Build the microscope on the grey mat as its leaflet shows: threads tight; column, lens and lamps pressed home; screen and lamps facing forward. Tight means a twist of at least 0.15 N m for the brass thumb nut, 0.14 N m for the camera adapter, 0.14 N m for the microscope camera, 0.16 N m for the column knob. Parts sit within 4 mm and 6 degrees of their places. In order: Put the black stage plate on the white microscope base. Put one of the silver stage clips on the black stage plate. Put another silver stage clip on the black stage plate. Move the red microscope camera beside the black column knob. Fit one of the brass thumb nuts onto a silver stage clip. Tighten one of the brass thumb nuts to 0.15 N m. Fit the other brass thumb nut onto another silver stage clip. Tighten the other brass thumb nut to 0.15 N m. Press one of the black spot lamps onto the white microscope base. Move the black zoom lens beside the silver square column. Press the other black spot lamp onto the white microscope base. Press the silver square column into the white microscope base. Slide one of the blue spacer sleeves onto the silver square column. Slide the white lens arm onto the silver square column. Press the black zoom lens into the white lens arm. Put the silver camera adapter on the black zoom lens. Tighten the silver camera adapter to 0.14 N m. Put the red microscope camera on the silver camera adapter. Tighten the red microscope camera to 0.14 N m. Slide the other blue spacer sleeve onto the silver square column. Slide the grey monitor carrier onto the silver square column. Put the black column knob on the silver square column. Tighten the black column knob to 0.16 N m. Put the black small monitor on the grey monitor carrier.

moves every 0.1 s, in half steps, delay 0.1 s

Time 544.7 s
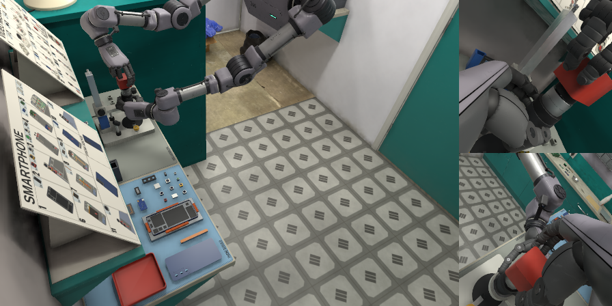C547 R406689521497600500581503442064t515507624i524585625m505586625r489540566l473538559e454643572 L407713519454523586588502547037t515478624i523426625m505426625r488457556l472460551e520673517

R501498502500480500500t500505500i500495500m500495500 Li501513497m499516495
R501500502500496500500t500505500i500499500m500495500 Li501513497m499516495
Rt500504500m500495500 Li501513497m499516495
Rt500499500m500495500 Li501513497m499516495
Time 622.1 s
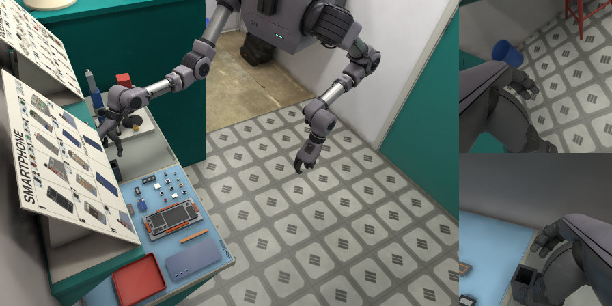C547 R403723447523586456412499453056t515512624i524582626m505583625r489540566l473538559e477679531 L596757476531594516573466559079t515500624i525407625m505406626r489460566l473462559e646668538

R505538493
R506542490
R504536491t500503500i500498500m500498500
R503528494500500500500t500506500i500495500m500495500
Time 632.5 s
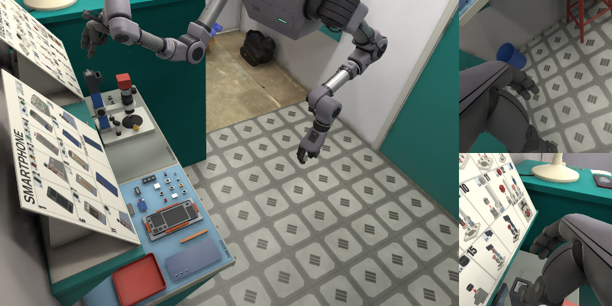C547 R385652509457587475453502588050t515514624i523579625m505580626r489540566l473538559e471661533 L596740476531594515573466559079t515500624i525407625m505406626r489460566l473462559e646652538

R500498500
L500500500
hold
hold
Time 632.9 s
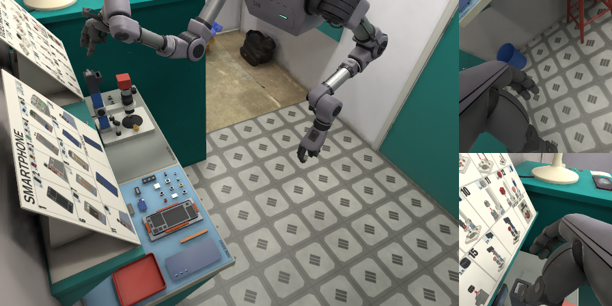C547 R385652509457587475453502588050t515514624i523579625m505580626r489540566l473538559e472660533 L596740476531594516573466559079t515500624i525407625m505406626r489460566l473462559e646651538

R499512514503492498500t500501500i500499500m500498500
R496528530507484496500t500502500
R496554546510476494500t500509500i500496500m500496499r500500499l500500499
R498574557513470495500t500502500i500497500m500498500r500499500l500500501
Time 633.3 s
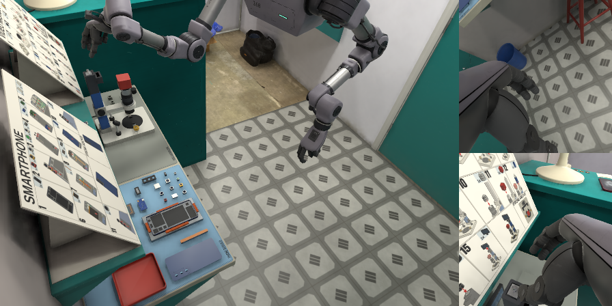C547 R384658515462589475443499582046t515517624i523578625m505577625r489540566l473538559e472665541 L596740476531594516573466559079t515500624i525407625m505406626r489460566l473462559e646651537

R504584563515468494500t500505499i500497499m500496499r500500499l500500499
R508584562515466494500t500498500i500499500m500500501r500500501l500500501
R510582561516466496500m500501500
R513578562514466497500m500501500
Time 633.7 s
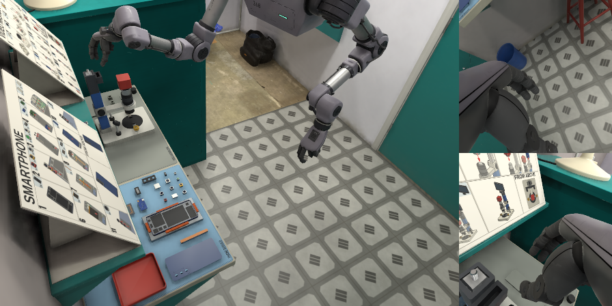C547 R386677529472593477424493565042t515519624i523576625m505576626r489540566l473538560e477676562 L596740476531594516573466559079t515500624i525407625m505406626r489460566l473462559e646651537

R513576562513466495500
R511574563513466495500
R508576562513466495500
R505580564513466495500
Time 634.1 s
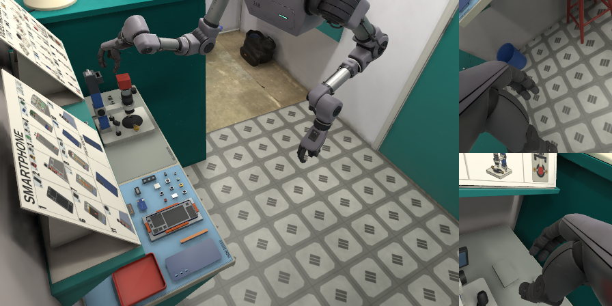C547 R389694542481596481410491542043t515518624i523576625m505576625r489540566l473538560e482679587 L596740476531594516573466559079t515500624i525407625m505406626r489460566l473462559e646651537

R504580567514466492500
R504578567514466492500
R506572563512466493500
R509570564512466493500
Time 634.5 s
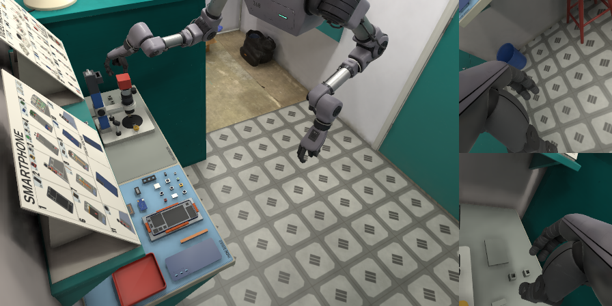C547 R390711557491599488402493516043t515518624i523576625m505576625r489540566l473538560e484674609 L596740476531594516573466559079t515500624i525407625m505406626r489460566l473462559e646651537

R511566567512466493500
R513564566512466493500
R515564570512466493500
R517564569511468496500
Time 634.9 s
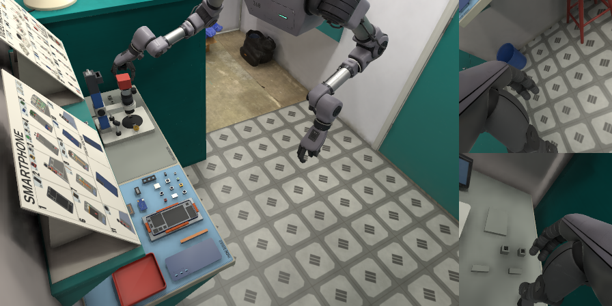C547 R393726572498600496401498489043t515518624i523576625m505576625r489540566l473538560e484667625 L596740476531594516573466559079t515500624i525407625m505406626r489460566l473462559e646651537

R512556553508476498500
R509546532503486498500
R503524512
hold
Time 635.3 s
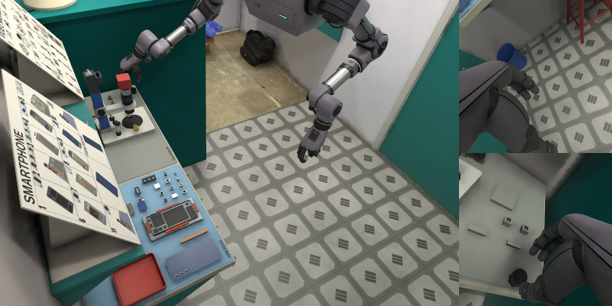C547 R395735580500600500403500477043t515518624i523576625m505576625r489540566l473538560e486665628 L596740476531594516573466559079t515500624i525407625m505406626r489460566l473462559e646651537

R500500500
R500500500
R500504500
R500520500
R502536499
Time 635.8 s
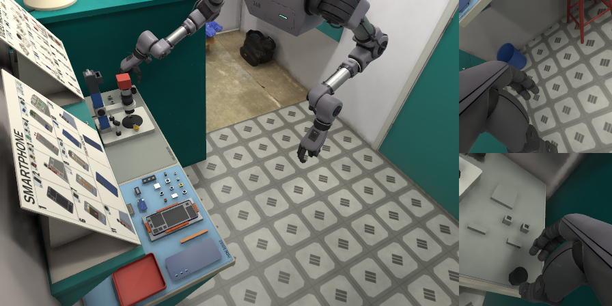C547 R395736580500600500403500477043t515518624i523576625m505576625r489540566l473538560e486666627 L596740476531594516573466559079t515500624i525407625m505406626r489460566l473462559e646651538

R503542498
R502536499t500502500i500498500m500499500
R500530500t500505500i500495500m500495500
R500522500
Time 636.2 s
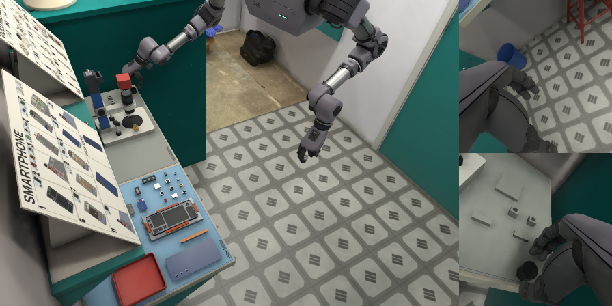C547 R395745580500600500403500477041t515519624i523575625m505575625r489540566l473538560e488670621 L596740476531594515573466559079t515500624i525407625m505406626r489460566l473462559e646651538

R500512500t500504500i499495500m500495500
R500504500t500504500i499495500m500495500
Ri499495500m500495500
Rt500504500i499494500m500495500
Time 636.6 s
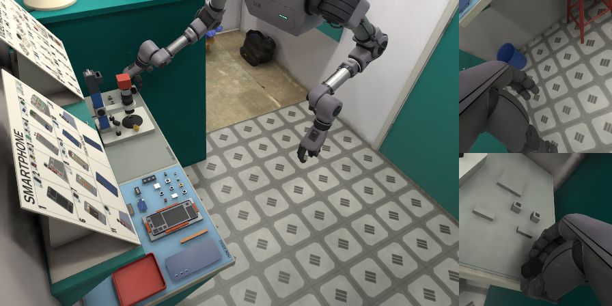C547 R395747580500600500403500477029t515524624i522568626m505569625r489540566l473538560e488671620 L596740476531594516573466559079t515500624i525407625m505406626r489460566l473462559e646651538

Rt500504500i499494500m500495500
Rt500504500i499494500m500495500
Rt500499500i500499500m500498500
Rt501508498i500495498m500497498r500500499l500500499
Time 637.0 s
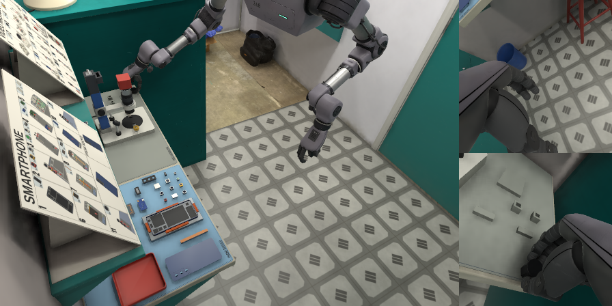C547 R395747580500600500403500477023t515526625i522563626m505564626r489540566l473538560e488671620 L596740476531594516573466559079t515500624i525407625m505406626r489460566l473462559e646651538

Rt501517495i499492497m500494497r500500497l500500497
Rt502523493i499489496m500492496
R499486498m500492497r500500497
R498464497502498499500i499489497m500491497r500500497l500500498
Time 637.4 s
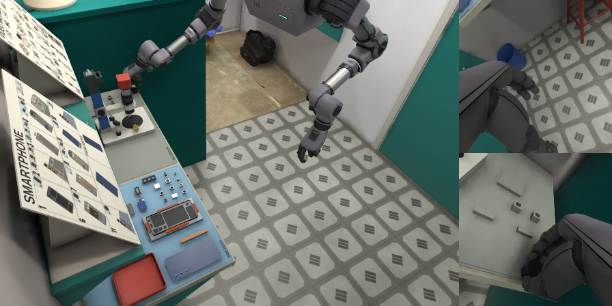C547 R395747580500600500403500477020t515528624i522562625m505564625r489540564l473538557e488670621 L596740476531594516573466559079t515500624i525407625m505406626r489460566l473462559e646651537

R491444480503490498500l500500498
R481434446505478497500r500500497l500500498
R474432423505468497500i499489496m500490496r500500497l500500498
R476438417507464496500
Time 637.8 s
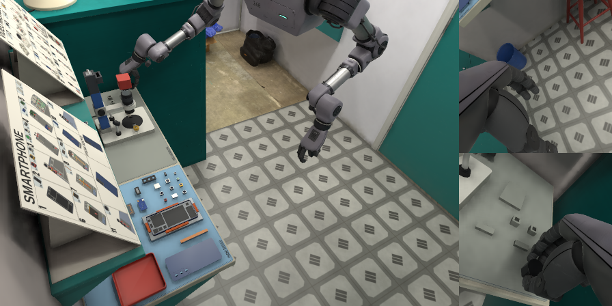C547 R393734572501600503406502466020t515528624i522562626m505564625r489540560l473538555e482668620 L596740476531594516573466559079t515500624i525407625m505406626r489460566l473462559e646651538

R479440422506464494500r500501497l500501498
R479438422504464495500
R476432426502462496500
R478428430502462496500r500501499l500501498
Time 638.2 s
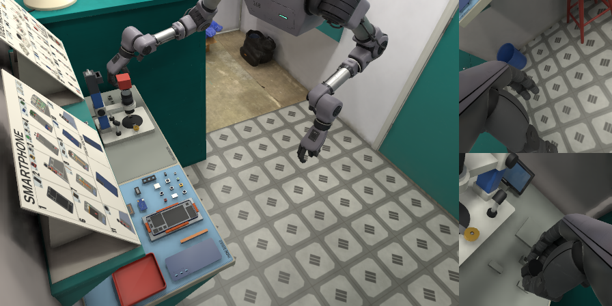C547 R388721555502600508419506442020t515528624i522562625m505563625r488541557l473539553e473669610 L596740476531594515573466559079t515500624i525407625m505406626r489460566l473462559e646651538

R480424438502462496500
R482418441501462497500
R482416448501464497500
R484414452501464497500
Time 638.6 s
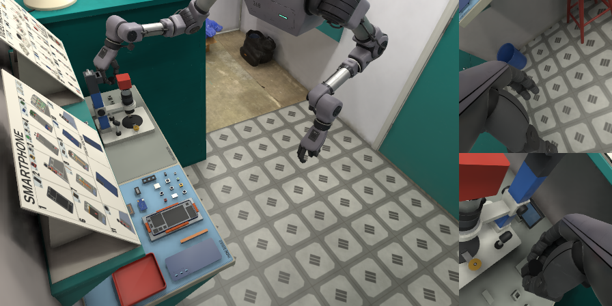C547 R384703542502600510439509421020t515528624i522562625m505563625r488542556l472539551e462666600 L596740476531594515573466559079t515500624i525407625m505406626r489460566l473462559e646651538

R485414453501464497500
R485416458501464497500
R487418457500462496500
R490424458498462497500
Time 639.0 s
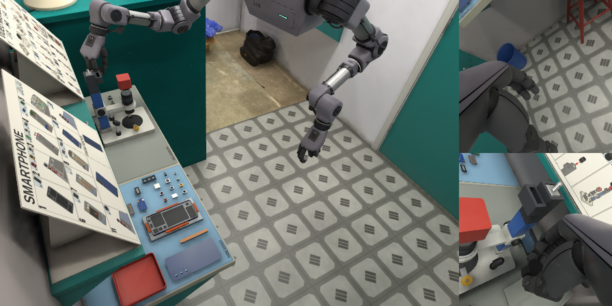C547 R381685532501599511463510407020t515528624i522562625m505563625r488542556l472539551e451659588 L596740476531594515573466559079t515500624i525407625m505406626r489460566l473462559e646651538

R493432456496464498500
R495440452495464496500
R498444448494464497500t504521494r500501499l500501500
R500450447492464498500
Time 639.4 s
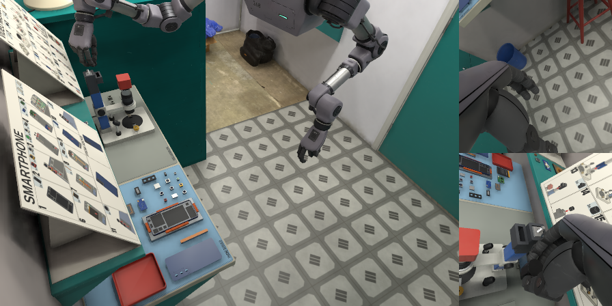C547 R379670521500600508492508401020t515528624i522562625m505563625r488542556l472539551e444651574 L596740476531594515573466559079t515500624i525407625m505406626r489460566l473462559e646651538

R503458445492464498500
R508466442493466500500
R509486451493472500500
R505516472496484500500
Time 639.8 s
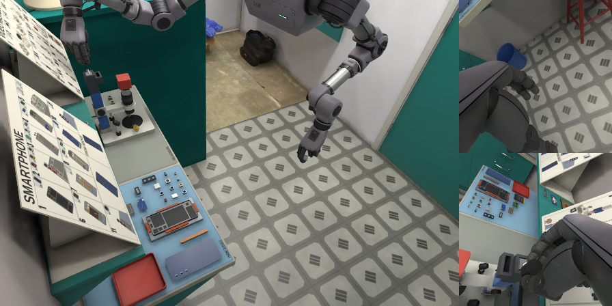C547 R380662509500600502518502402020t516528624i522562625m505563625r488543555l472540551e441643561 L596740476531594515573466559079t515500624i525407625m505406626r489460566l473462559e646651538

R501526490
R502516499500498500500
hold
hold
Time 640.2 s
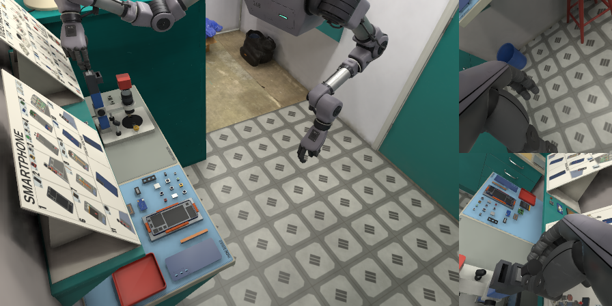C547 R381666507500600501523500403020t516528624i522562625m505563625r488543555l472540551e441644560 L596740476531594516573466559079t515500624i525407625m505406626r489460566l473462559e646651538

Rt501521493
R499500498497500499500
R495500496494500494500
R495500496494500494500
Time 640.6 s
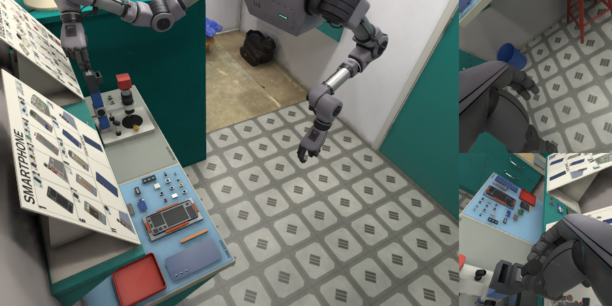C547 R381666506501600499523499403020t515528624i522562625m505563625r488543555l472540551e441643560 L596740476531594516573466559079t515500624i525407625m505406626r489460566l473462559e646651537

hold
hold
hold
hold
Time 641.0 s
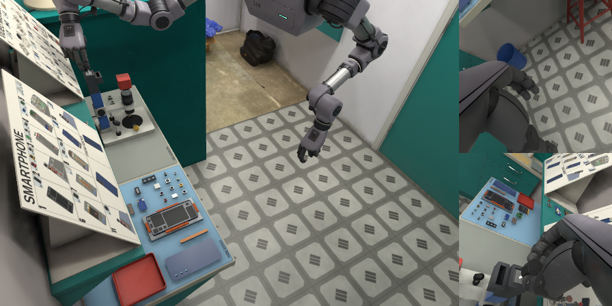C547 R380666506503600497523497403020t515528624i522562625m505563625r488543555l472540551e440642560 L596740476531594516573466559079t515500624i525407625m505406626r489460566l473462559e646651537

R503500501
hold
R503502501
hold
hold
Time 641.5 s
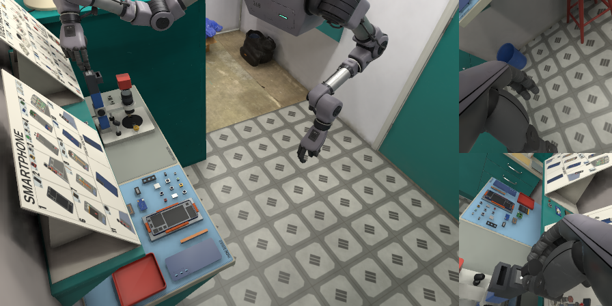C547 R381666506503600497523497403020t515528624i522562625m505563625r488543555l472540551e441643561 L596740476531594516573466559079t515500624i525407625m505406626r489460566l473462559e646651538

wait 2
R499500503
R499502503
R500506500
R502508499
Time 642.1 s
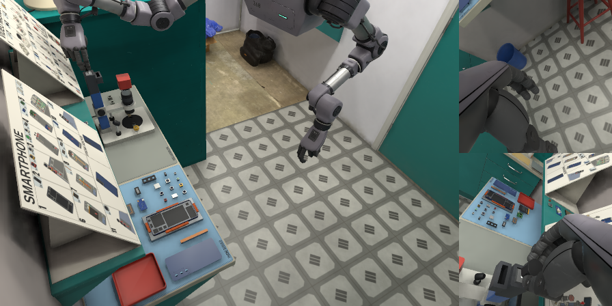C547 R381666506503600497523497403020t515528624i522562625m505563625r488543555l472540551e441643561 L596740476531594516573466559079t515500624i525407625m505406626r489460566l473462559e646651538

R500508500
R500508500
R502510499
R502508499498500501500
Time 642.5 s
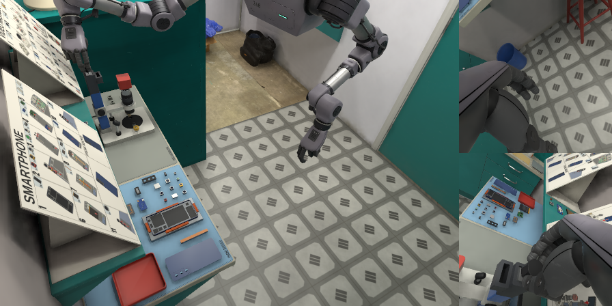C547 R381668506503600497523497403020t515528624i522562625m505563625r488543555l472540551e441644561 L596740476531594516573466559079t515500624i525407625m505406626r489460566l473462559e646651538

R500508500499500503500
R500508500
R502508499
R502506499t504521493
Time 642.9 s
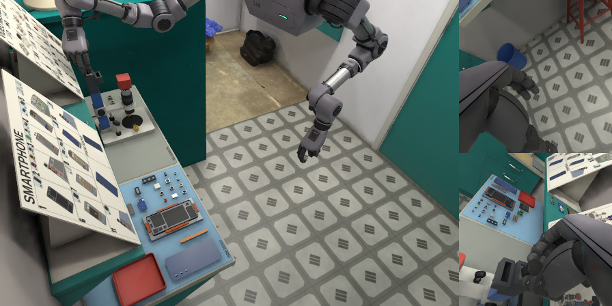C547 R381670507501600497523497403020t515528624i522562625m505563625r488543555l472540551e442645562 L596740476531594516573466559079t515500624i525407625m505406626r489460566l473462559e646651538

hold
R500500500
hold
hold
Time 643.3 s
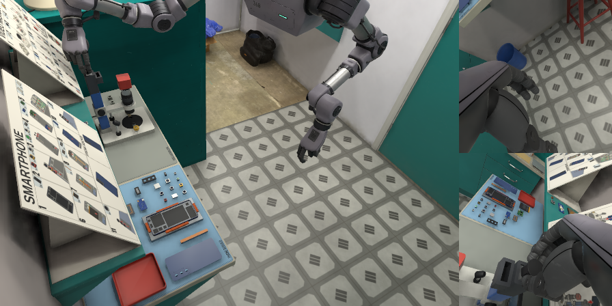C547 R381670507501600497523497403020t516528624i522562625m505563625r488543555l472540551e442645562 L596740476531594516573466559079t515500624i525407625m505406626r489460566l473462559e646651538

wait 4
R501502497500542500500t502520494i499490497m500491496
R500502496501582497500t502518495i499491498m500492497
R501502497501596497500t501516496i499492498m500493498
R499502498501598497500t502515496m500493497
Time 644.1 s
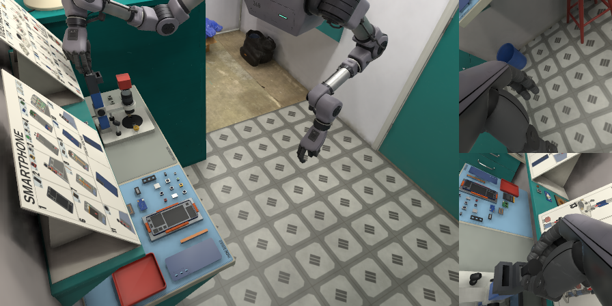C547 R381670506502600497485498401020t515528624i522562626m505563625r488543555l472540551e448655566 L596740477531594516573466559079t515500624i525407625m505406626r489460566l473462559e646651538

R499502498501600497500t502515496i500493498m500494497
R499502498501598497500t502514496
R499502498502600499500m500494498
R498502501503598498500i500494498
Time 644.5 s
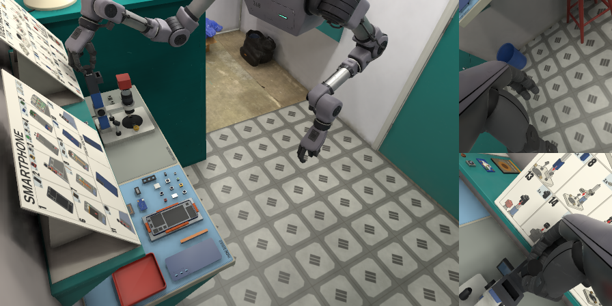C547 R380670506502600496422499438021t515527624i522562626m505563625r488543555l472540551e459663558 L596740476531594515573466559079t515500624i525407625m505406626r489460566l473462559e646651538

R498502501502598496500
R500502500503598498500t502513497m500494498
R500502500505600497500
R500502500504600495500
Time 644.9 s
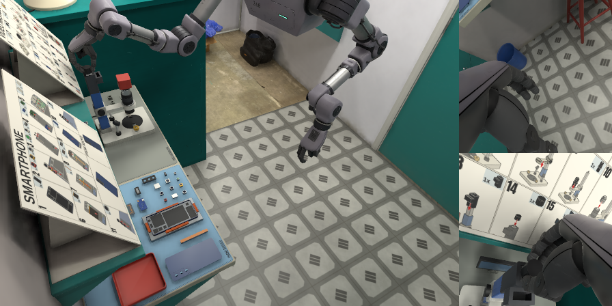C547 R380670506502600496400502506021t515528624i522563625m505564625r488543555l472540551e464660542 L596740476531594515573466559079t515500624i525407625m505406626r489460566l473462559e646651538

R501502502502600496500
R501502502503598498500t501510498i500495499m500496499
R501502502505600497500t500503500i500498500m500499500
R503502501504590495500t500499500i500501500m500501500
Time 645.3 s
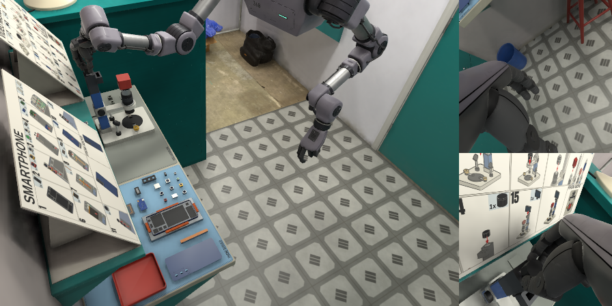C547 R380670506501600496432504573021t515527624i522563626m505564625r488543555l472540551e460647530 L596740476531594515573466559079t515500624i525407625m505406626r489460566l473462559e646651538

R503500498506556499500
R505500497506514503500t501499500i500501500m500501500
R507502496504460502500i500501500
R503502498500418500500t500497500i500502500m500503500
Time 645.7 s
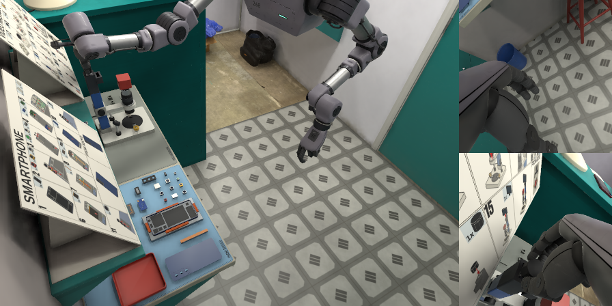C547 R380670506500600499455500589025t515526624i522565626m505566625r488543555l472540551e459644528 L595740476531594516573466559079t515500624i525407625m505406626r489460566l473462559e646651538

R502502499500400500500t500495500i501506499m500506500r500499503l500499502
R502500499500394500500t500497500i501507499r500499505l500499504
R501498502500396500500i501505499m500503500r500499506l500499504
R499498503499398503500i500501500r500499505l500499505
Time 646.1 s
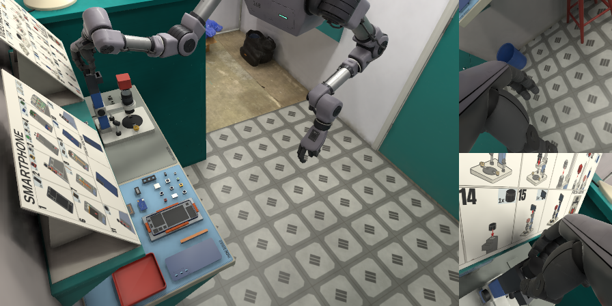C547 R381670506501600500406501535035t515522625i523572625m505571625r488542559l472539554e465659539 L596740476531594516573466559079t515500624i525407625m505406626r489460566l473462559e646651537

R501498502499398503500r500499505l500499504
R501498502498398501500r500499504l500499503
R499498503498396501500r500499503l500499502
R499498503498398501500
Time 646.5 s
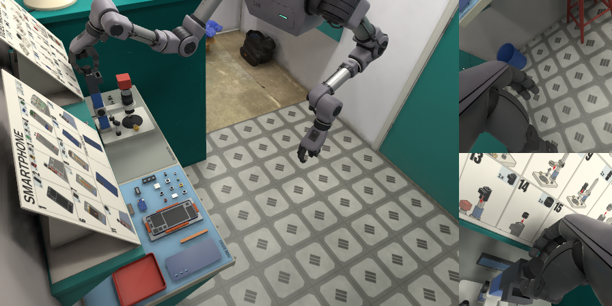C547 R381670506500600500408500460035t515522625i523572625m505572625r489541565l473538558e461663555 L596740476531594516573466559079t515500624i525407625m505406626r489460566l473462559e646651537

R499498503499398498500
R499496503499396498500
R498496501497396499500
R498498501497398499500
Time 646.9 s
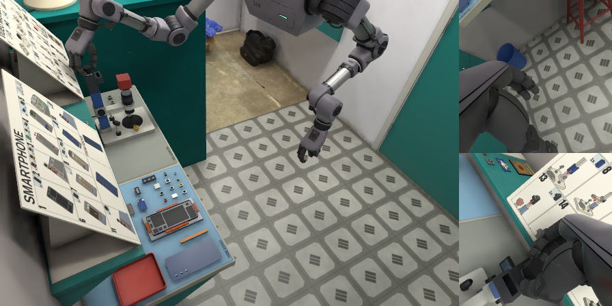C547 R381670507500600501463501407035t515522625i523572625m505572625r489540566l473538559e449656565 L596740476531594516573466559079t515500624i525407625m505406626r489460566l473462559e646651537

R497496502497398499500
R497496502497402499500t500502500i500499500m500498500
R498496501499418498500t500506500i500495500m500495500
R500498500500432500500m500495500
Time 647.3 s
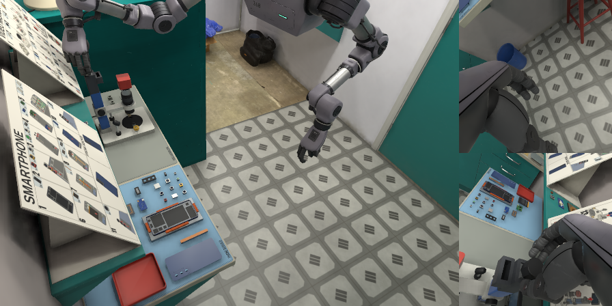C547 R380670507500600500536500407033t515523625i523571625m505571625r489540566l473538559e440639556 L596740476531594516573466559079t515500624i525407625m505406626r489460566l473462559e646651538

R499500498500440500500t500505500i500495500m500495500
R500498500500454500500t500505500i500495500m500495500
R502496499500478500500t500499500i500495500m500495500
Ri500499500m500497500
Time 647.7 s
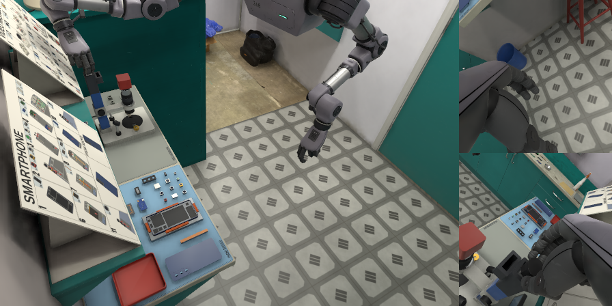C547 R380670507500600499568499427024t516527625i522566626m505565626r489540566l473538559e436624548 L595740476531594515573466559079t515500624i525407625m505406626r489460566l473462559e646651538

Rt500507498i500498499m500498499
Rt500513497i500497499m500497498r500500497l500500498
Rt501517495i500495498m500495497
Rt501515496r500500497l500500497
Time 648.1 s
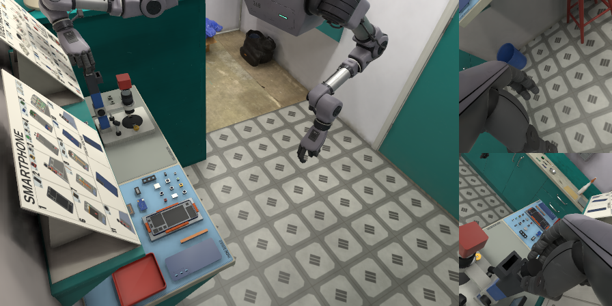C547 R381670507500600499569499427022t515528625i522565625m505564625r489540564l473538558e436624548 L596740476531594516573466559079t515500624i525407625m505406626r489460566l473462559e646651538

Ri500494498r500500497
Rm500494498l500500498
Rr500500497l500500498
hold
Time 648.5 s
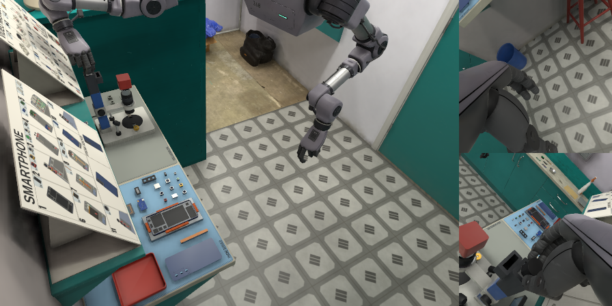C547 R380670507500600499569499427021t515528624i522565625m505564625r489540561l473538555e436624548 L596740476531594516573466559079t515500624i525407625m505406626r489460566l473462559e646651538

Rr500501497l500500498
R500500500500504500500
R500500500500524500500r500501498l500501498
R500500500500546500500
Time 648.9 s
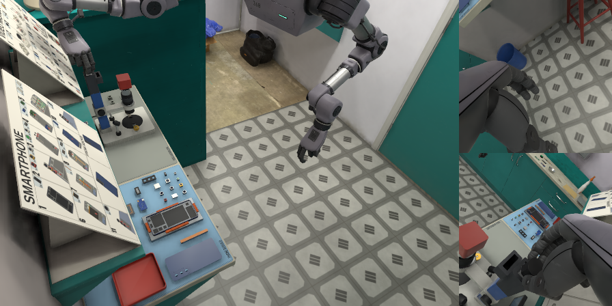C547 R380670507500600500563500422021t515529624i522565625m505564625r488541558l473538553e437629550 L596740476531594516573466559079t515500624i525407625m505406626r489460566l473462559e646651538

R500500500500556500500r500501498l500501498
R500500500500568500500
R500500500500586500500
R502500499500598500500t502513497r500501500l500501499
